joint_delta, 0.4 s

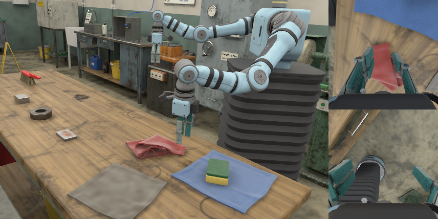R joints 70 0 45 0 -115 0, 553 -212 208, 0 0 -100, 0 -100 0, 120. L joints 37 39 63 41 -108 145, 416 441 80, -2 -17 -98, 34 92 -17, 43. Torso joints 420. Camera 462 1321 484, 2 -94 -34, -100 -4 5

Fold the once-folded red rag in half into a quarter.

L491507494536509588496
